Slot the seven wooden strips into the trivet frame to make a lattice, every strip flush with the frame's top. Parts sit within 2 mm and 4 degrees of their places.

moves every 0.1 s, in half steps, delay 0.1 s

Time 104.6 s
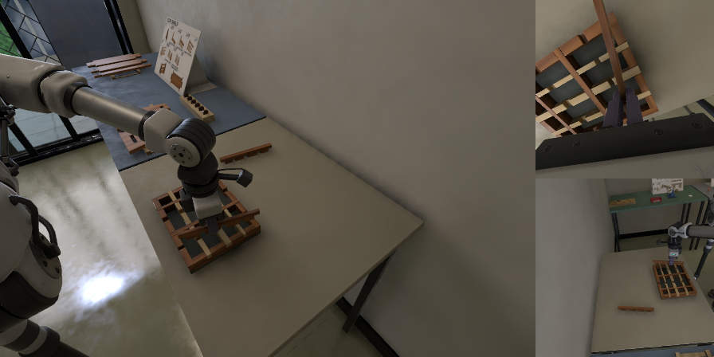C542 R464623345499600500539500408007e378541358

R482502509500472500500
R484504507500476502500
R489514506500482502500
R493522505500488500500
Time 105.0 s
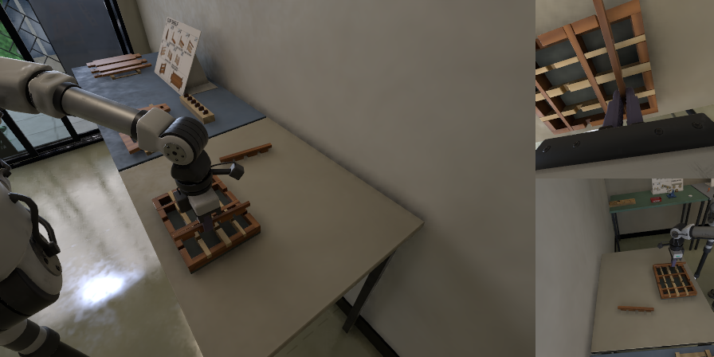C542 R460624346499600500556500417007e374540356

R498520502
R500514500
hold
hold
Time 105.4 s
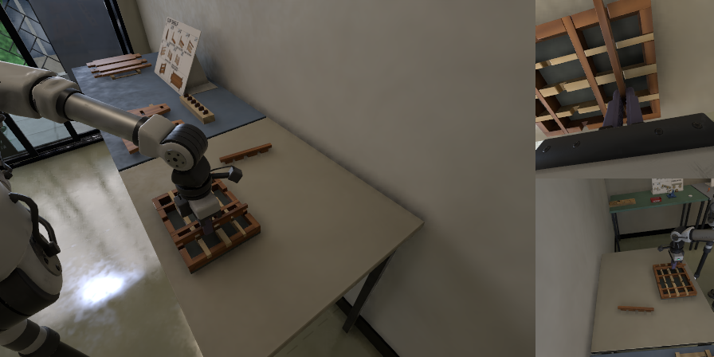C542 R460628347499600500558500419007e374541356

hold
R500500500
R502502502
hold
R500504502
R500504500
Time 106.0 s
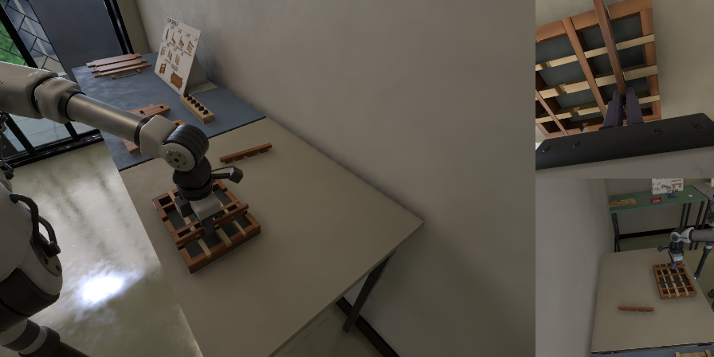C542 R460628347499600500558500419007e374542356

R500504500
R500504500
R500506498
R500506498
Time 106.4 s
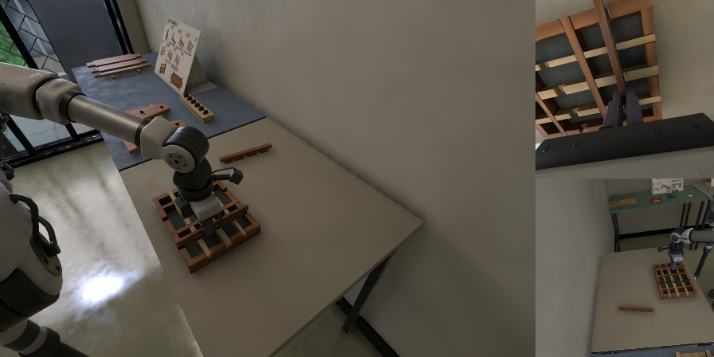C542 R460629347499600500558500419007e375542357

R500506500
R500506502
R500508502
R500506500
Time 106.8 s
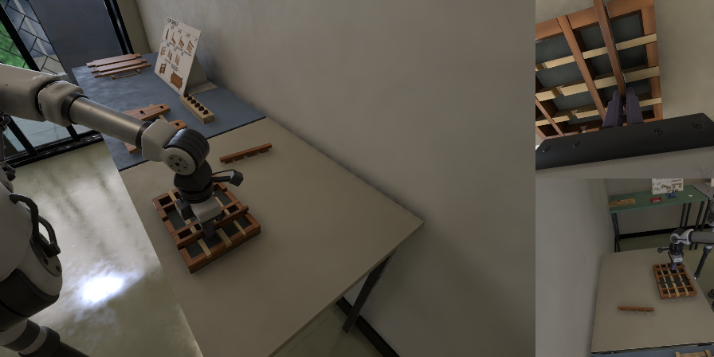C542 R460630347499600500558500419007e375543357

R500504500
R500502500
R500502500
hold
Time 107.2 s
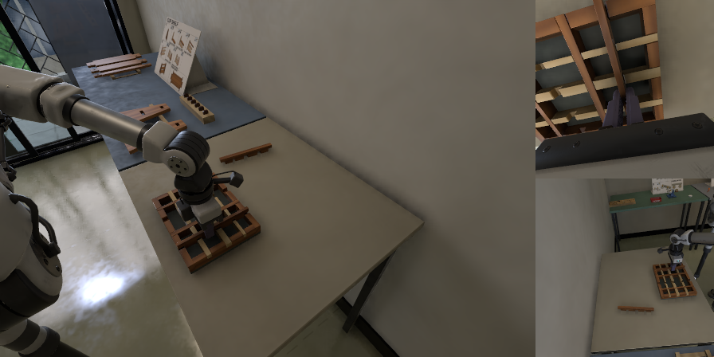C542 R460631347499600500558500419007e375543357

hold
R500500500500498500500
hold
R500500498
R502502498
hold
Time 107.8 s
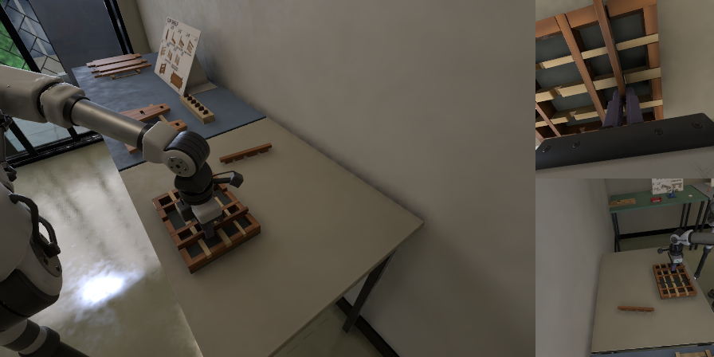C542 R460631347499600500559500419007e375544357

R500504500
R500504500
R500506500
hold
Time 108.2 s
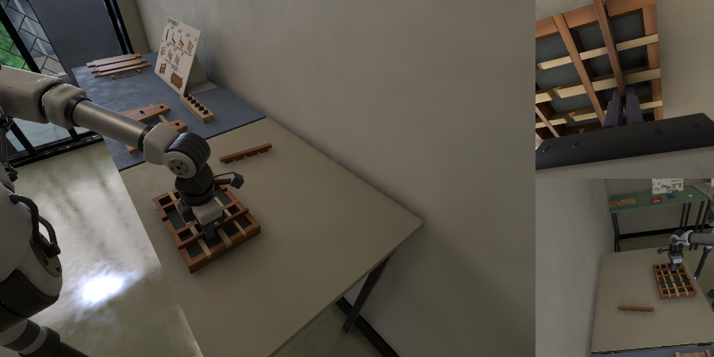C542 R460632347499600500559500419007e375544358

R500506500
R502506500
R502506500
R500504502
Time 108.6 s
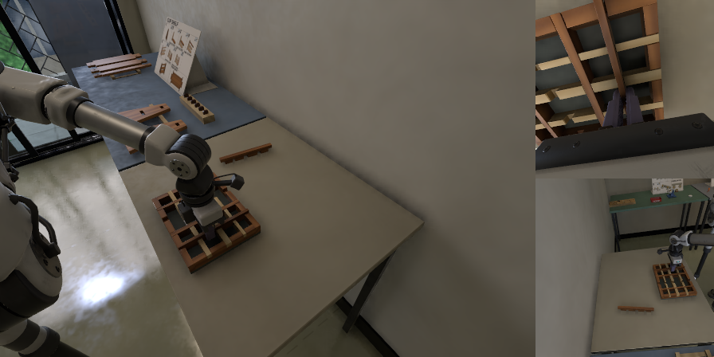C542 R460633347499600500559500419007e376544358

R500506502
R500506500
R500506500
hold
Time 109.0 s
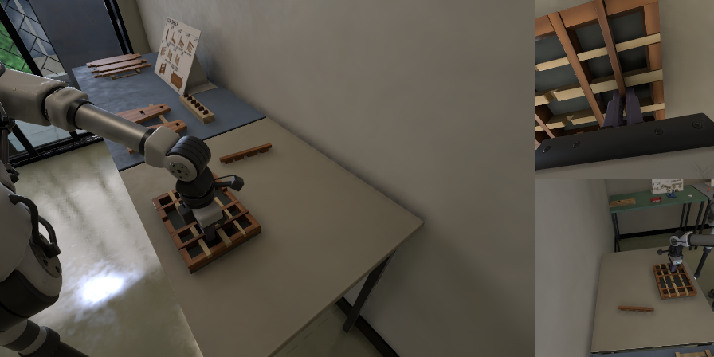C542 R460634347499600500559500419007e376545358

R500504500
R500504500
R500506500
hold
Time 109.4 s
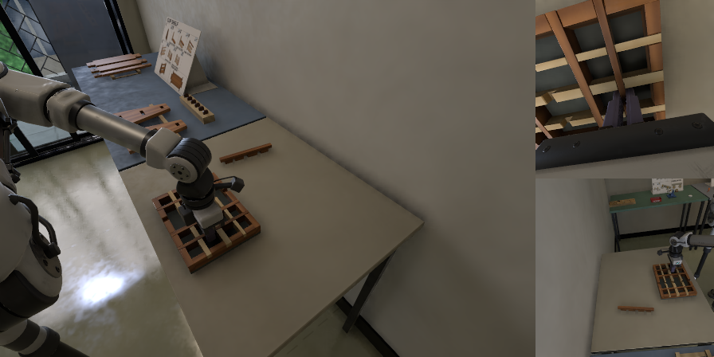C542 R460635347499600500559500419007e376545358

R500506500
R500508500
R500500500
hold
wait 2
